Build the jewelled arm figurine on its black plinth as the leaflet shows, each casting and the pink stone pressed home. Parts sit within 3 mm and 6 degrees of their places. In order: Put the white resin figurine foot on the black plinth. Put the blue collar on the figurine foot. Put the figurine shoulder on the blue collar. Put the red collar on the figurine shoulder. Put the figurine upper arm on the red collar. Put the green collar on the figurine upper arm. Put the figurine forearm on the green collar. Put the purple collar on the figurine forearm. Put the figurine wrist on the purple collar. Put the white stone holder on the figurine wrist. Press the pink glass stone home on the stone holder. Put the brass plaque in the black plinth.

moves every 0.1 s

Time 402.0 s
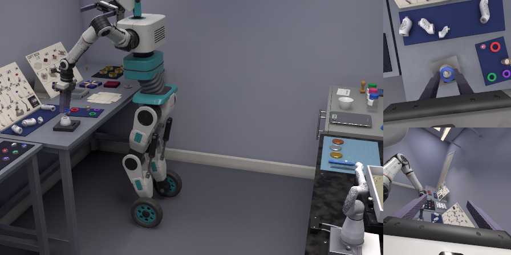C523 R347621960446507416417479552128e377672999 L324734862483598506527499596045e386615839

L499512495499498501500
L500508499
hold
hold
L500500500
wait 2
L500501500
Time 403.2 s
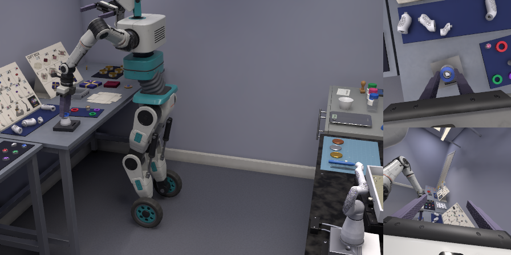C523 R347621960446507416417479552128e377672999 L323739861482598505526500597045e383618838

L500509500
L500507499
L500505500
L500503500
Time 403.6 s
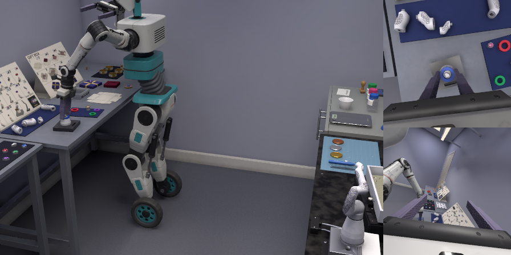C523 R347621960446507416417479552128e377672999 L323743861482598505526500597045e382621838

hold
hold
L500500500500500500511
hold
hold
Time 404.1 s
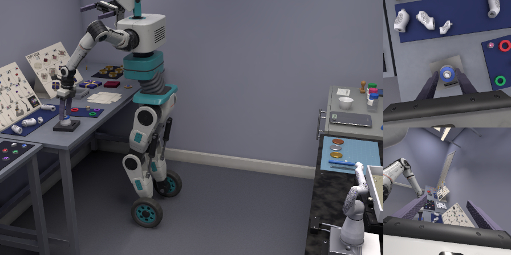C523 R347621960446507416417479552128e377672999 L323743861482598505526500597056e382621838

hold
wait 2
L500497500
L500494500
L499489500500499500500
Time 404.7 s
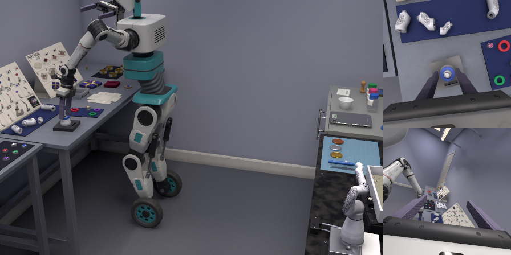C523 R347621960446507416417479552128e377672999 L323741861482598505526500597056e382620838

L497487500501498500500
L490487499502495500500
L482490499502492499500
L472496500503489499500
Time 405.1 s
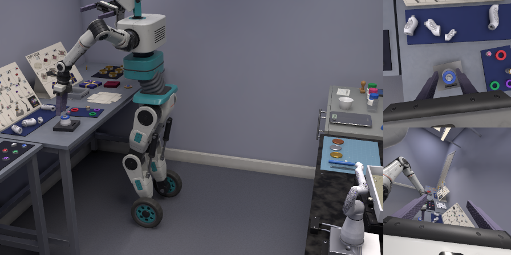C523 R347621960446507416417479552128e377672999 L317736861482598505516498599056e383619838

L465501499505487499500
L462504499505485499500
L460504500505485499500
L460504500505485499500
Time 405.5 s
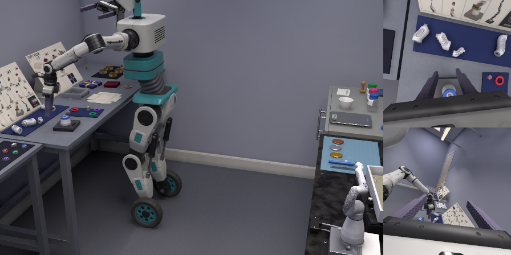C523 R347621960446507416417479552128e377672999 L301737861483598510494489599056e378635835

L461504498505485499500
L461505497504484499500e489584508
L460505498504484499500e479570520
L462503501504486499500e473547525
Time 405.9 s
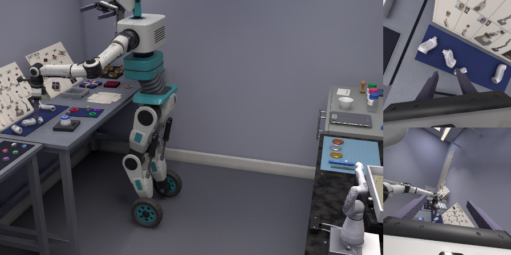C523 R347621960446507416417479552128e377672999 L284739860483597514471481594056e372668838

L468503501503488499500
L477501500501491500500
L484500499500495500500
L491500499500498501500
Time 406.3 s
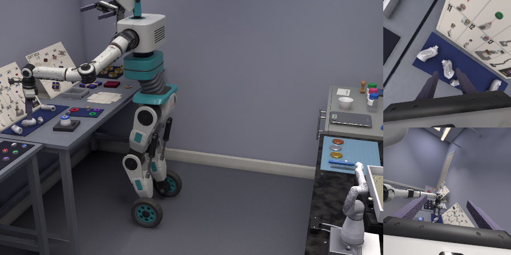C523 R347621960446507416417479552128e377672999 L275740860483597515460479589056e362677846

L497500500500499501500
hold
hold
hold
L499503500500500500494
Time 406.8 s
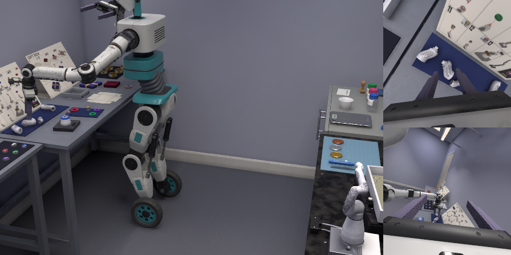C523 R347621960446507416417479552128e377672999 L275740860482597515459479589056e362677846

L498508501
L496514503
L496517504
L496517503
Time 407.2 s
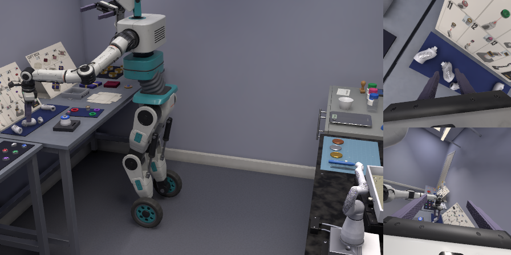C523 R347621960446507416417479552128e377672999 L274745861482597515459479589050e361679848

L496516503
L497514502
L498511502
L498507501
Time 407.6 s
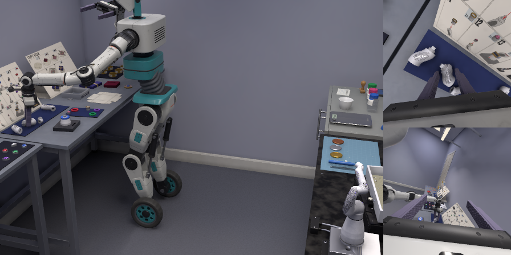C523 R347621960446507416417479552128e377672999 L272752862482597515459479589050e359682851

L499504500
L500502500
hold
hold
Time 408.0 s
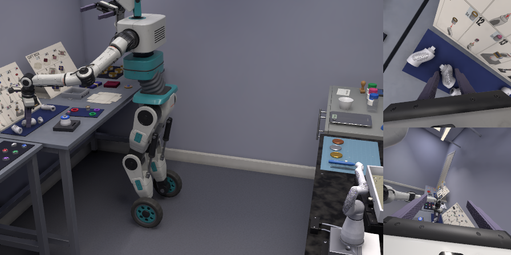C523 R347621960446507416417479552128e377672999 L272753862482597515459479589050e359682851

hold
L500500500499500500460
L500500500499500500460
L500500500500500500460
hold
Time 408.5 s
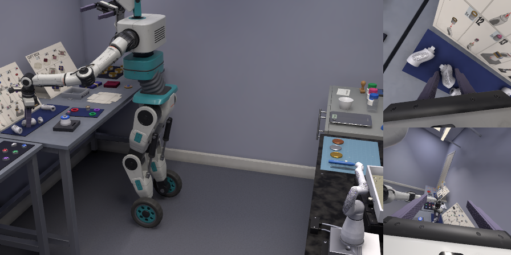C523 R347621960446507416417479552128e377672999 L272753862482597514459480589049e359682851

L500500500500500500460
L500500500500500500490
L500500500500500500490
L500500500500500500490
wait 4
L500496500
L500492500
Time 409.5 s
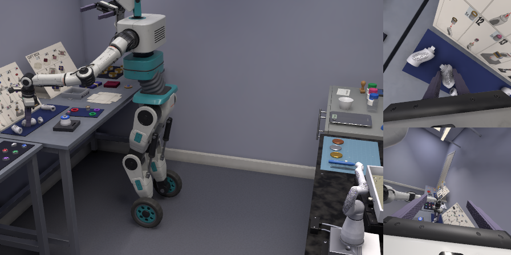C523 R347621960446507416417479552128e377672999 L272752862482597514459480589035e359682851

L499486501501501502500
L498483502502503504500
L497483504503506507500
L496485506504509509500
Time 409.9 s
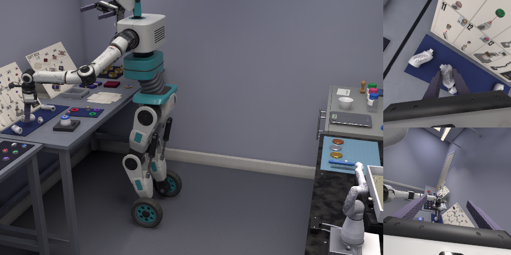C523 R347621960446507416417479552128e377672999 L271746863477596517465475590035e362679848

L495487507505510512500
L495489508506511514500
L496489509505511514500
L497489509504511515500
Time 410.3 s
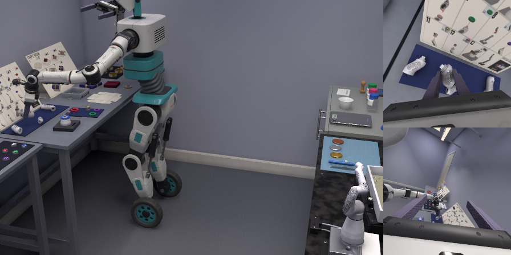C523 R347621960446507416417479552128e377672999 L269741866462588529486464592035e369677842

L499488508503511515500e521497489
L500488508502510516500
L502487508501510516500
L504487508501510516500
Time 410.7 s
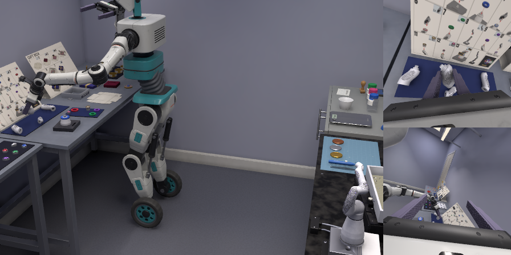C523 R347621960446507416417479552128e377672999 L269735870448576538510461592035e379676837

L505487507500509517500
L507488507499508517500
L508487506498507517500e528522503
L509487505497507517500e529525506
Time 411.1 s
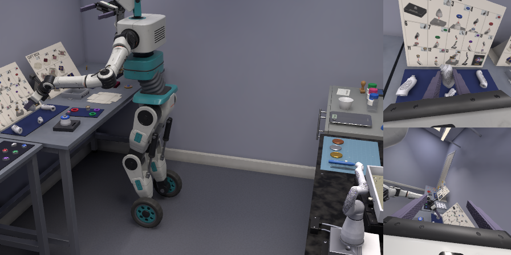C523 R347621960446507416417479552128e377672999 L272729873435562544531468590035e391681837

L511487505496506517500e530524508
L513488504495505517500
L514488503494505517500
L515489503494505517500
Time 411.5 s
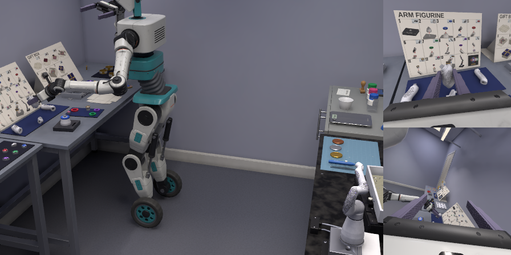C523 R347621960446507416417479552128e377672999 L278724874424547545544486589035e404691841

L516489503493504518500
L518490502493503518500
L521492500492502517500
L523493498491502516500
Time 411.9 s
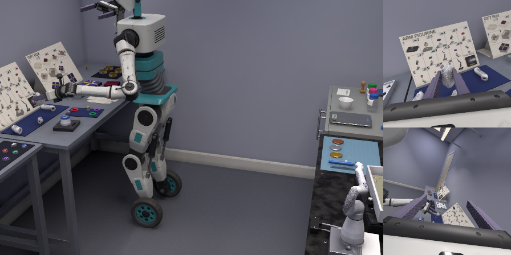C523 R347621960446507416417479552128e377672999 L286720875416531544549509587035e417701850

L526495497490501516500
L529497496489501516500
L532501493488500515500
L534503491488500514500
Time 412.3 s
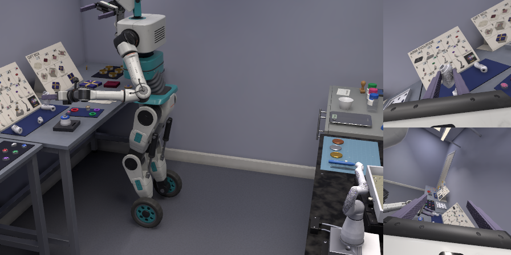C523 R347621960446507416417479552128e377672999 L299719873410519540544534583035e431709866

L537506489487499513500
L540508487486499513500
L538512487487499511500
L533515489489499509500
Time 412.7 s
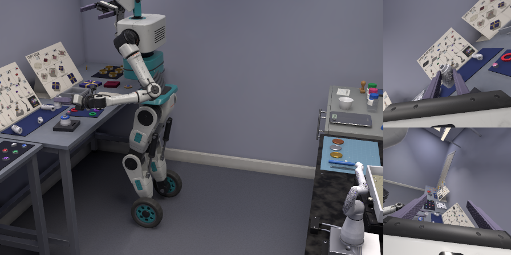C523 R347621960446507416417479552128e377672999 L315722867407509536534558574035e442713883

L523516492492499507500
L514515495495500504500
L507512498
L502508499
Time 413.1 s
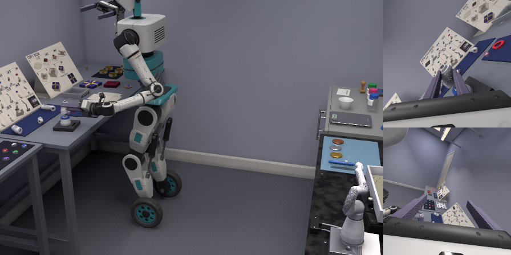C523 R347621960446507416417479552128e377672999 L323728865406506534529566569035e443714890

L500504500500500500500
hold
hold
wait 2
L499502500
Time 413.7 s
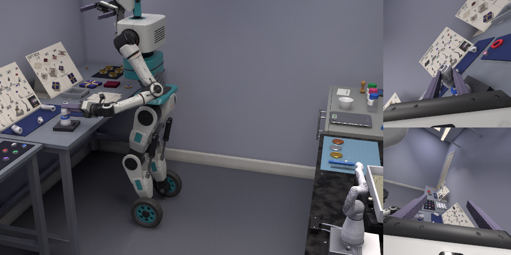C523 R347621960446507416417479552128e377672999 L323729865406506534529566569035e443714890

L499504500501499500500
L499507500
L500509500
L500508500501500500500
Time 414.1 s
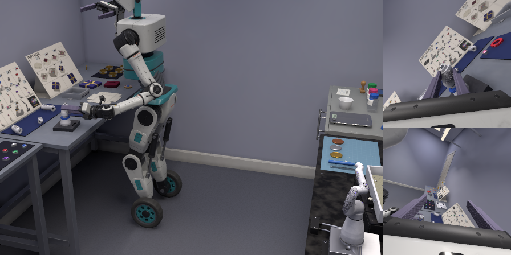C523 R347621960446507416417479552128e377672999 L323732865406505533528565570035e442715891

L500507500
L500503500
hold
hold
L500506500500500498500
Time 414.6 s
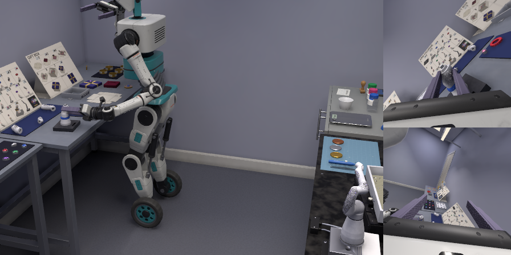C523 R347621960446507416417479552128e377672999 L323733865406505533528565571035e441715892

L500511500500500497500
L500515500500500496500
L500518500
L500518499501500495500
